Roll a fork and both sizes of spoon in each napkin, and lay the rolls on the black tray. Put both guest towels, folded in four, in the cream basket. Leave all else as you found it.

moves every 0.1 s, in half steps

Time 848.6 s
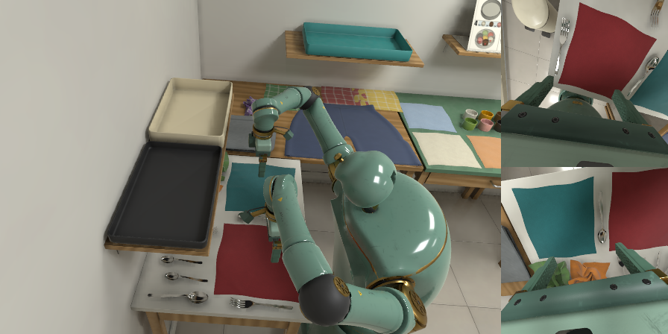C542 R523697476504600497503497400110e566662530 L530702398499600495491505599110e544645327

R502498499
E503491
L502498499 E510467
E521434
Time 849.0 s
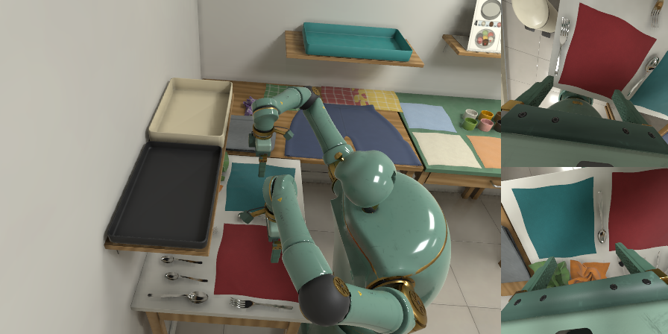C542 R523697476504600497503497400110e566662530 L530702398499600495491505599110e544645327

E532400
E540375
E543364
E542368
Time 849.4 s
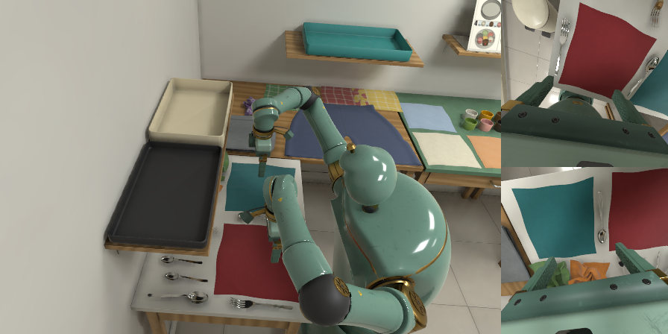C542 R523697476504600497503497400110e566662530 L530702398499600495491505599110e544645327

E536388
E526420
hold
hold
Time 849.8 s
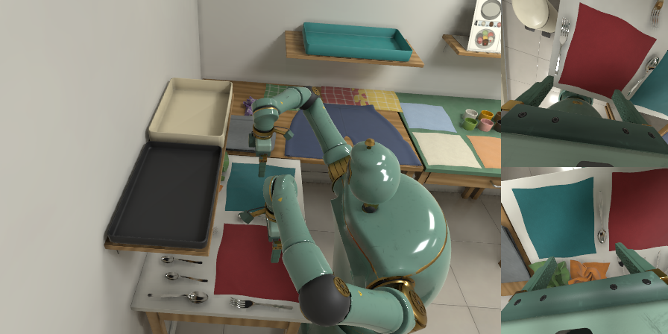C542 R523697476504600497503497400110e566662530 L530702398499600495491505599110e545645327

hold
hold
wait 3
E494503
E474512
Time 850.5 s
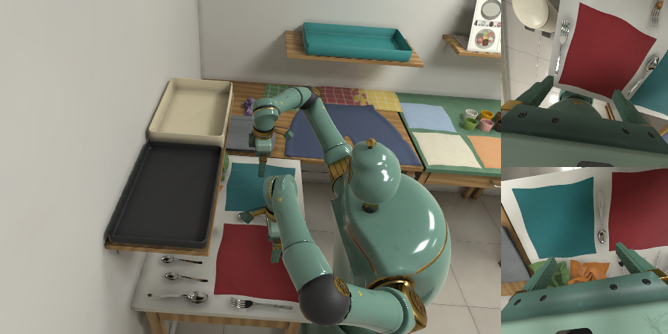C542 R523697476504600497503497400110e566662530 L530702398499600495491505599110e545645327

E443527
E409543
E380557
E362566
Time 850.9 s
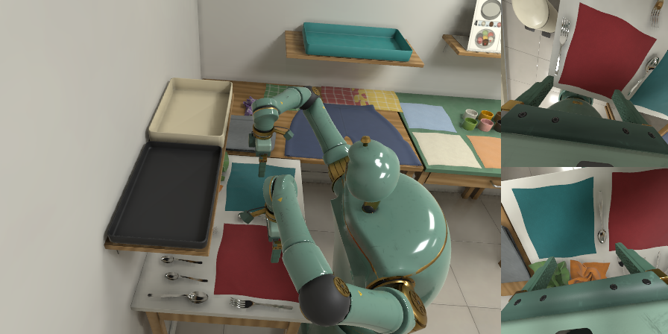C542 R523697476504600497503497400110e566662530 L530702398499600495491505599110e544645327

E357568
E367564
E389553
E422537
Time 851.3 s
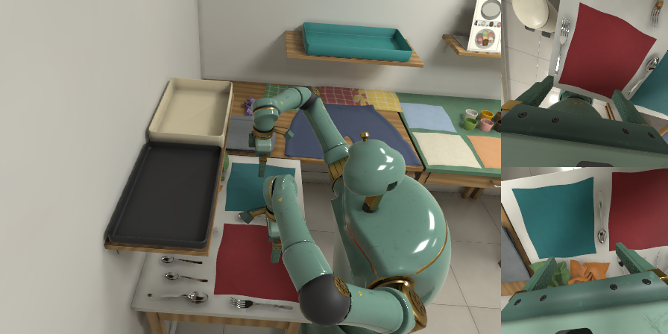C542 R523697476504600497503497400110e566662530 L530702398499600495491505599110e545645327

L502500501
hold
hold
hold
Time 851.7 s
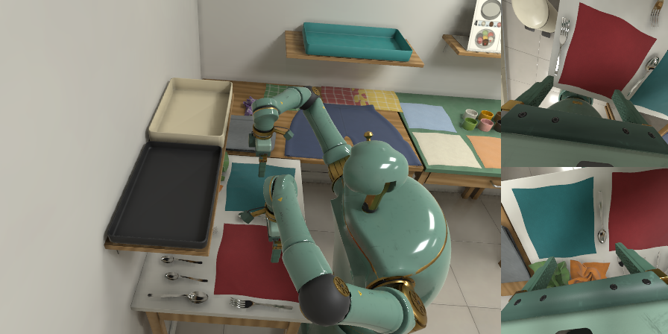C542 R523697476504600497503497400110e566662530 L530702398499600495491505599110e544645327

hold
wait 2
B496500498
B485501490
R504498501 B470502479
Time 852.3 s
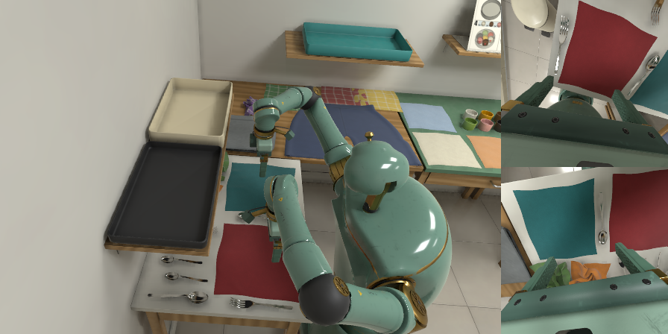C542 R525697477504600497502497400110e570662531 L532702399499600495492505600110e546645328

B458503471
B455503469
B460503474
B474502483
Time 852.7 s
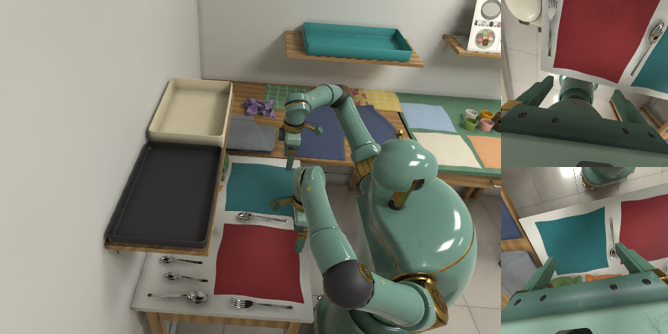C542 R548697485503600497494497400110e598662535 L549701406498600495500505600110e557645335

hold
hold
hold
hold
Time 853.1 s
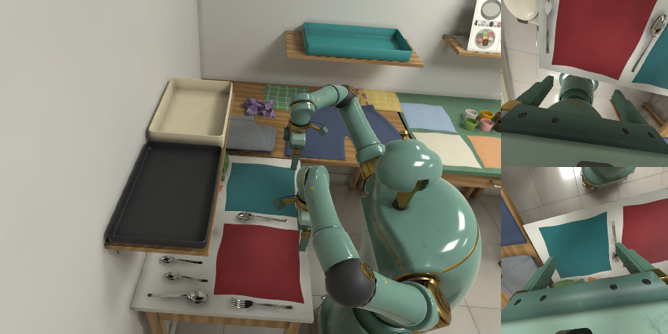C542 R553697486504600497492497400110e602662536 L552702408499600495502505600110e559645336

hold
hold
hold
hold
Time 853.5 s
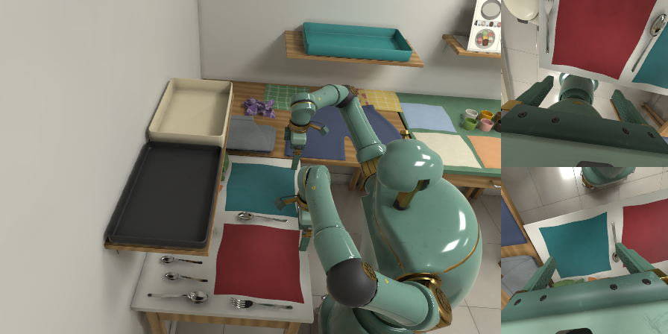C542 R553697486503600497492497400110e602662536 L552702408498600495502505600110e559645336

hold
E504501
E521502
E549505
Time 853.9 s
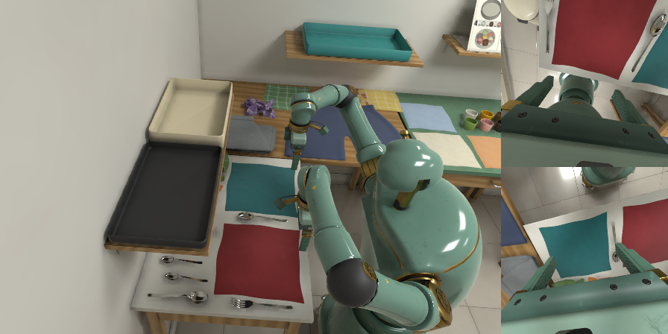C542 R553697486503600497492497400110e602662536 L552702408498600495502505600110e559645336

E582507
E612510
E636512
E651514
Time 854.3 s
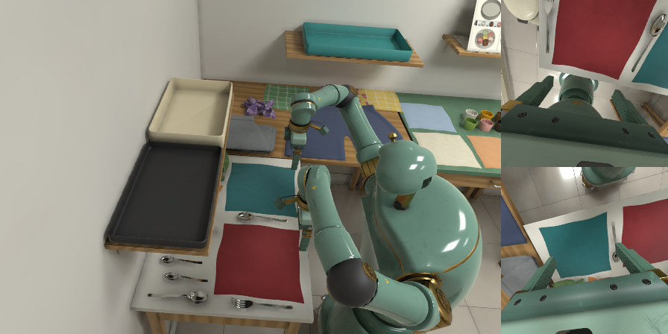C542 R553697486503600497492497400110e602662536 L552702408498600495502505600110e559645336

E656514
E650513
E634512
E609510
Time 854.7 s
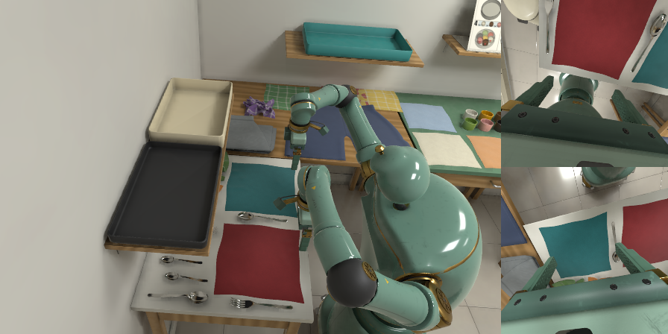C542 R553697486503600497492497400110e602662536 L552702408498600495502505600110e559645336

E576507
hold
hold
hold
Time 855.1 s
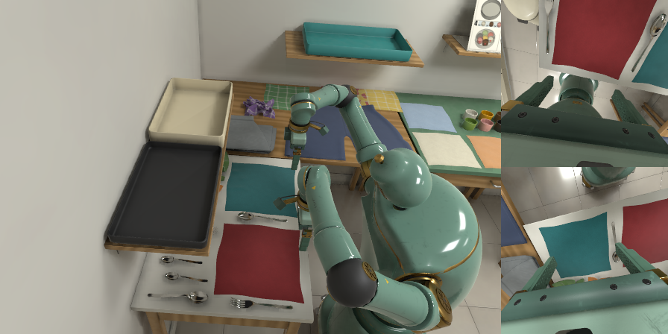C542 R553697486503600497492497400110e602662536 L552702408498600495502505600110e559645336

hold
hold
hold
hold
R498502498500506500460 L498502496500500500460
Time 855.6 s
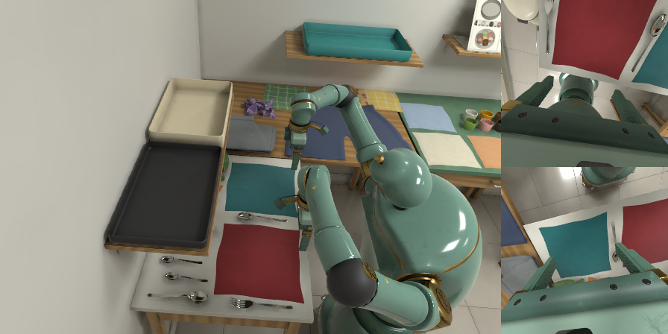C542 R553697486503600497492497400109e602662536 L552702408498600495502505600109e559645336

R496506494500514500460 L494506492500500500460
R491510491500524500460e482512499 L489510487500500500460
R487514489500532500464e478516499 L487514483500500500464
R485516489500536500500 L483516479
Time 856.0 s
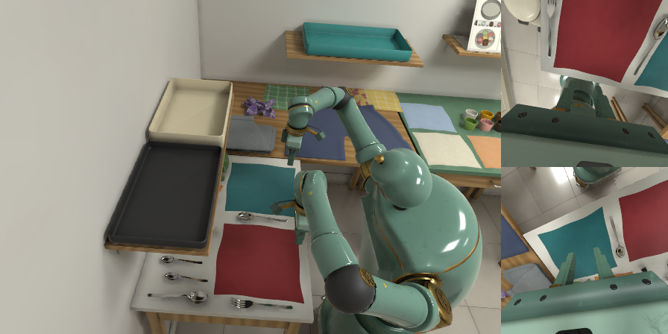C542 R551699484503600497476497403034e598664535 L550704405499600495502505600034e558647333

R485514489500538500500 L481516477
R485514487500538500500 L483514477
R485514487500536502500 L485514479
R485516487500536502500 L483514479
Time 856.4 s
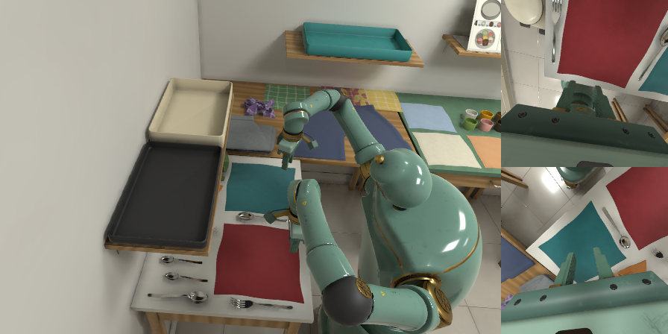C542 R548703481502600496448498415034e594665534 L546708400499600495502505600034e557650329

R487514489500536500500 L483514477
R487514489500536500500 L483514477
R485514489500536500500 L481516477
R485516491500538502500 L483516477
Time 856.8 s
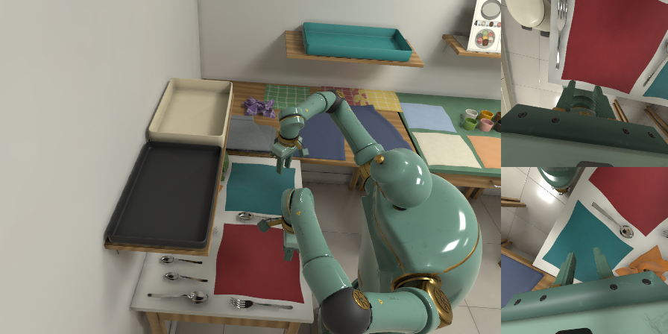C542 R544706478501600496427498432034e591666532 L541711395499600495502505600034e556653325

R485518491500538502500 L483516477
R487516489498536500500 L485516479
R489516487498536500500 L483514479
R489516489500536500500 L483514479
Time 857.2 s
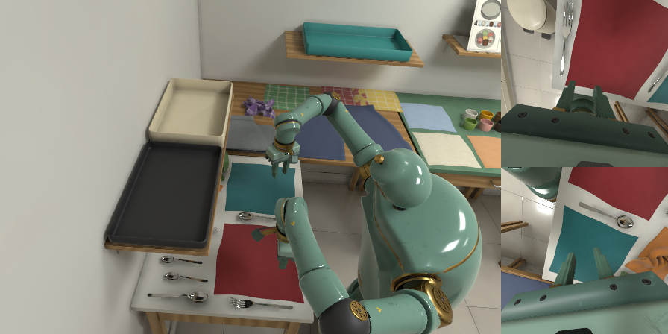C542 R541710476499600496411498455034e587668531 L538715391499600495502505600034e555657321

R487516489500536500500 L483514479
R485514489500536500500 L481514477
R485512489500536502500 L481514477
R485514487500536502500 L483516477
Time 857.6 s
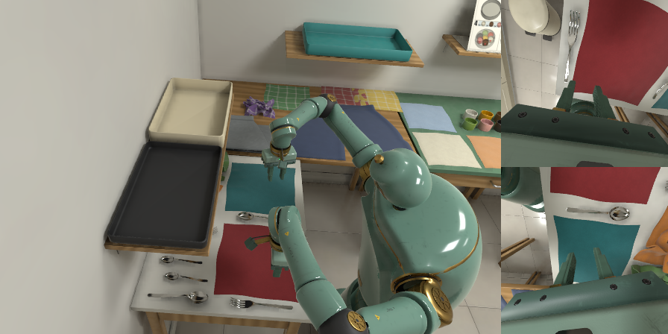C542 R538713474498600496403498477034e584669530 L534718386499600495502505600034e555660317

R485516485500536500500 L483516477
R485516487500538500500 L483516477
R485516489500538500500 L483518477
R487514489500536502500 L483516477
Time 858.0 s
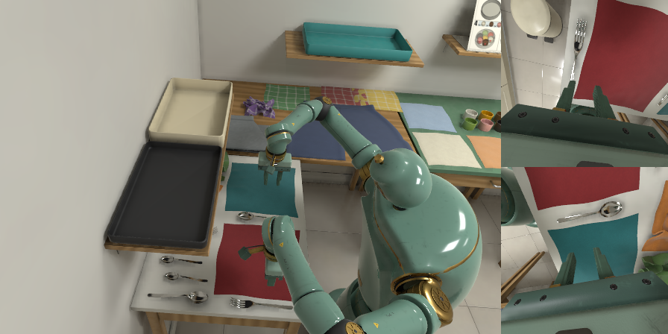C542 R534717471498600497400498508034e580671527 L530722381499600495502505600034e555664314

R487514489500536502500 L483514477
R487514489500536500500 L483516477
R485516487500536500500e485502489 L485518479
R487516487500536500500 L487516483
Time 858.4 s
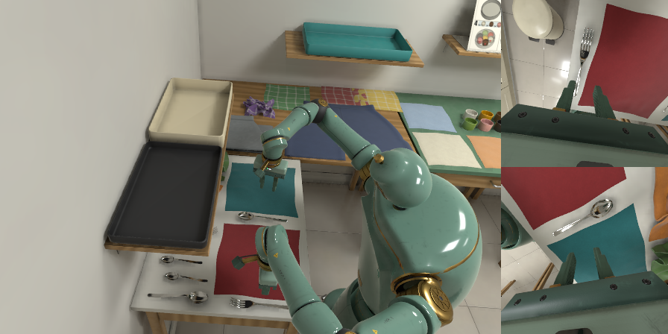C542 R530721468497600498406497535034e576672525 L526726376499600495502505600034e555667311

R491516489500538500500 L489514487
R491516489500536502500 L494512492
R489514489500536502500 L496512496
R493516488500536500500 L498512498
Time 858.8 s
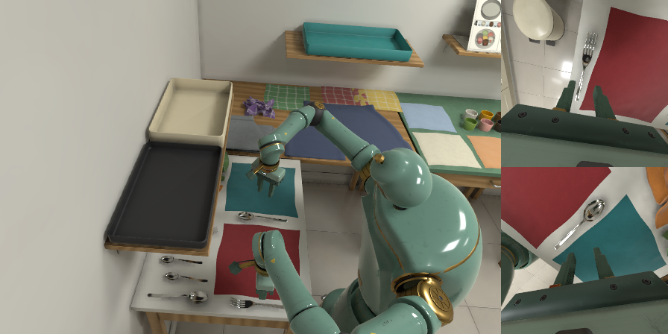C542 R528724466496600499419497559034e573674523 L524729375499600495502505600034e555669309

R493518488500536500500 L498512498
R493518488500536500500 L498510498
R495518488500538502500 L498512498
R495518488500538502500 L500512498
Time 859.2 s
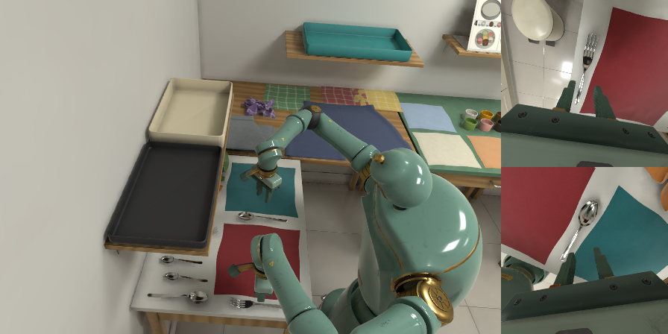C542 R527728463496600501439497579034e571677522 L523731374499600495502505600034e554671309

R495518488498536500500 L500512498
R493520486498536500500 L500512496
R493520488500536500500 L498512496
R495518490500536500500 L500510496
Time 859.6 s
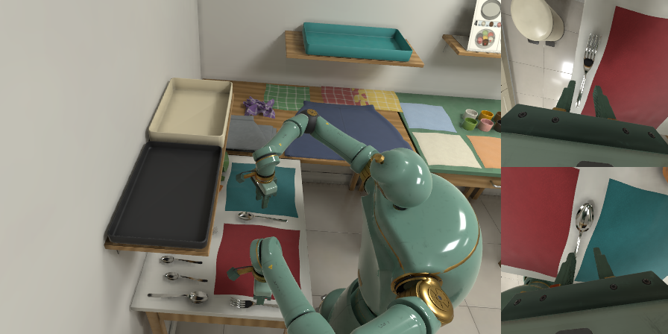C542 R525732461496600501459498591034e568681520 L523734374499600495502505600034e554673309

R495518490500536502500 L500510496
R495518490500536502500 L502510496
R495518488500538500500 L502510494
R493518488500538500500 L500512496
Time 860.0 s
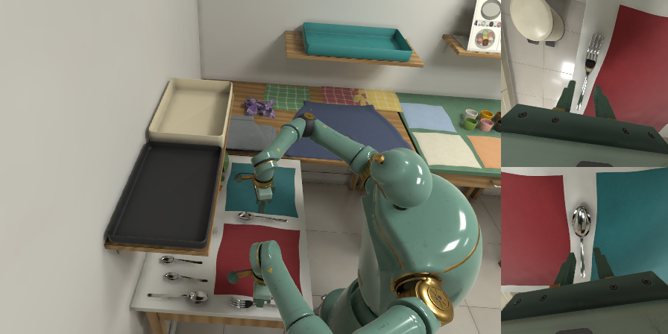C542 R523737459496600502489497599034e566684519 L523737373499600495502505600034e554674308

R493518488500534500500 L498512496
R496514492500526500500 L498510498
R498508494500518500500 L500506500
R500504496500510500500
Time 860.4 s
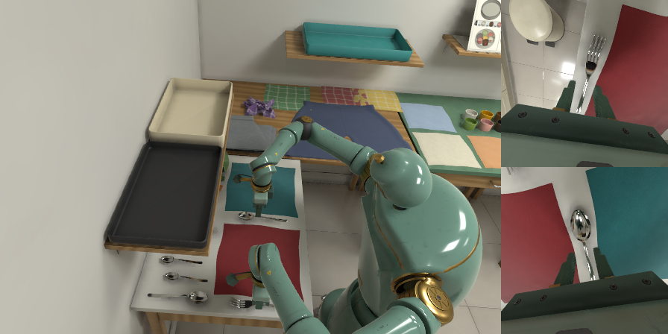C542 R522740457497600503507497600034e564687517 L522739372499600495502505600034e554676308

L502500500
hold
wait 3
R502498500 L502498500
L502496500
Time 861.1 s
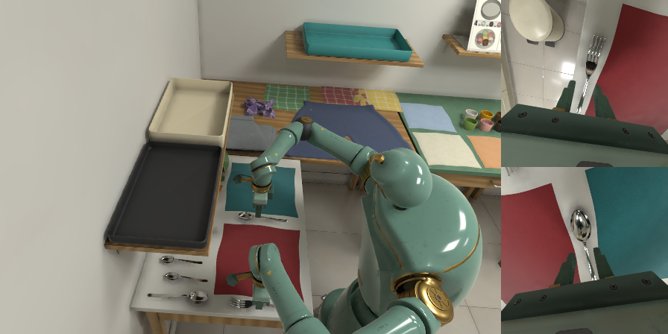C542 R522740457497600503507497600034e564687517 L523739372499600495502505600034e554676308

hold
R502498500 L502498500
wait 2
R504506502 L504508502
R508516502 L508516504
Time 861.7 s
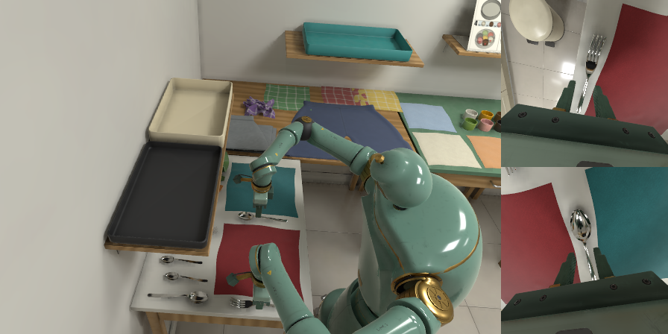C542 R523740457497600503507497600034e565687517 L523739372498600495502505600034e554676308

R510526503 L512528507500498502500
R510530503500500502500 L514536507
R508528504 L510536505
R504522502 L504528504
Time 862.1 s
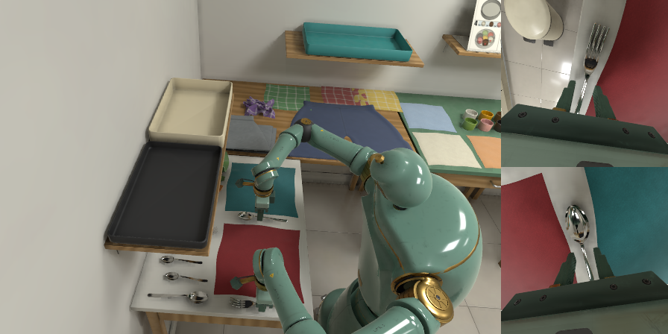C542 R524746458496600503507497600034e565691519 L525746374498600495501505600034e553679308

R502516500 L500518502
R500510498 L500510500
R500504498 L500504500
hold
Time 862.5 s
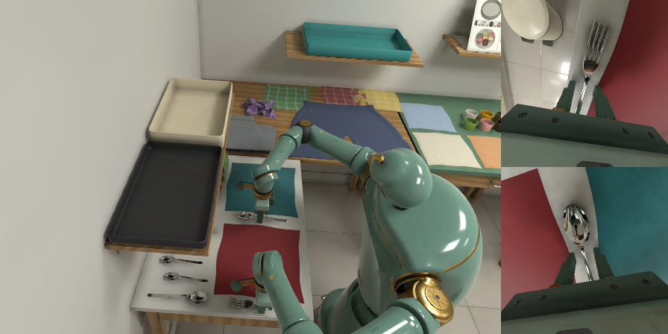C542 R524749458496600503507497600034e565692518 L525749374498600495501505600034e552681308

hold
hold
R502498500500500500466 L502500500500500500466
hold
hold
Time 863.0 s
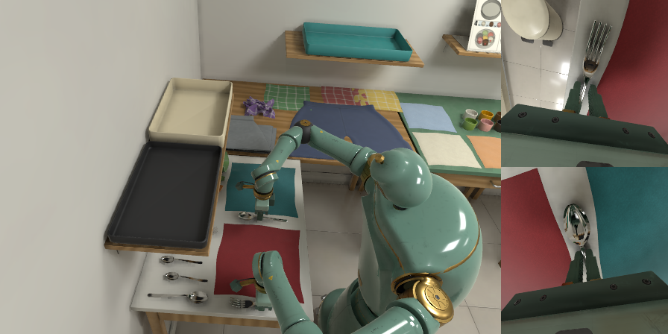C542 R525749458496600503507497600008e565692518 L525749374498600495501505600016e552681308

hold
hold
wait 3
R502488500 L502486500500502500500
R502476500500504500500 L502474500500504500500
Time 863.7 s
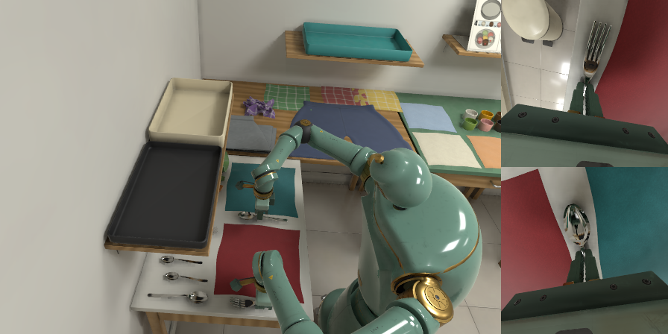C542 R525747458496600503508497600005e565692518 L525748374498600495502505600006e552681308

R502464500500508500500 L502460504500508500500
R504458502500512500500 L503456510500512500500
R506468506500520500500 L505470518500522500500
R509484509500530500500 L505488524500530500500
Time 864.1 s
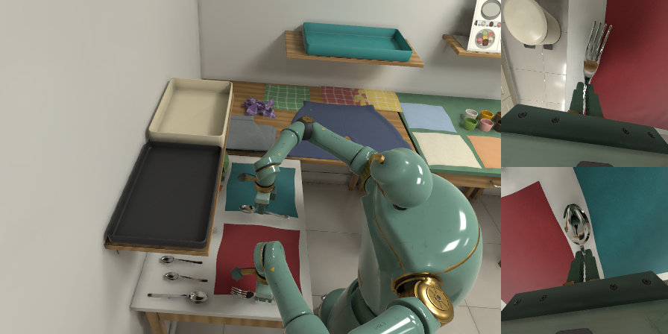C542 R525740459497600503520497598005e566688519 L526741377497600495515505599006e553677309

R509494511500534500500 L506498530500532500500
R509496511500534500500 L506500532500534500500
R511496511500534500500 L508500532500534500500
R511498509500534500500 L508498530500534500500
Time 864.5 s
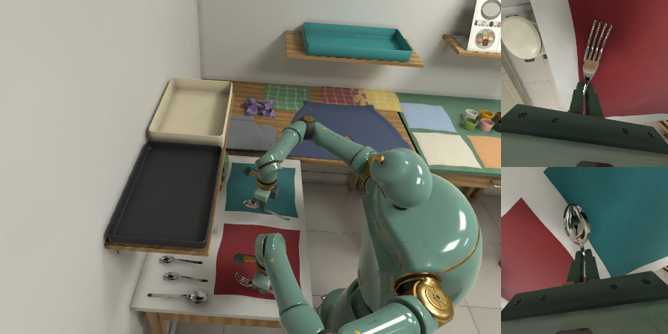C542 R527740461498600504544498590005e568689521 L527741383496600496539505592006e550678314

R509498509500534500500 L508498530500534500500
R509498509500536500500 L510500531500536500500
R509496509500534500500 L510502529500534500500
R509496509500534500500 L510502527500534500500
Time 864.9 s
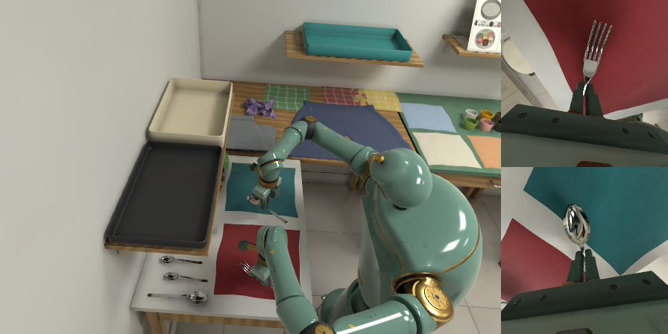C542 R529740464498600504566498576005e570691523 L528741389496600497561505579006e547680319

R511496509500534500500 L508500528502534502500
R511498509500534500500 L506500528502536502500
R509498509500534500500 L506500530500536500500
R509498509500534498500 L506498532500534500500
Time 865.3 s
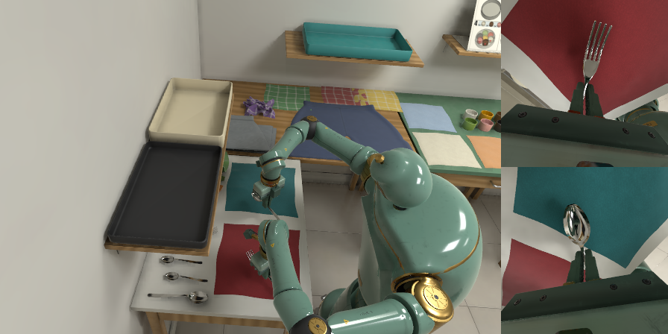C542 R531739466500600504583498556005e571692525 L530742396495600498580505560006e545682324

R511498509500536498500 L508498530500534500500e490516527
R511496509500536500500 L508498530500534500500
R509496509500534500500 L510500529500534502500
R509496509500534500500 L510500529500534502500
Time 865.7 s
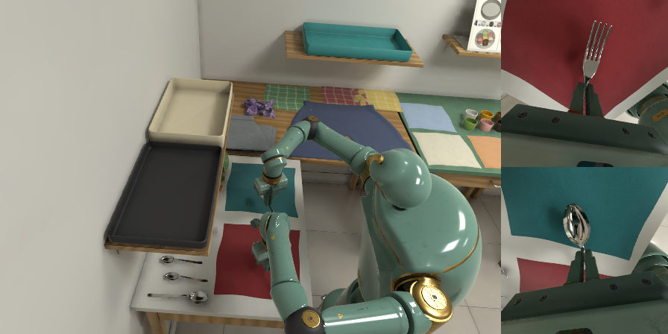C542 R532739468501600504593497536005e573693527 L531742401494600500591505541006e543685330

R509496509500534500500 L510500529500534500500
R509496511500534500500 L506500530500534500500
R511498511500534500500 L506500530500534500500
R511498509500534500500 L508502530500534500500
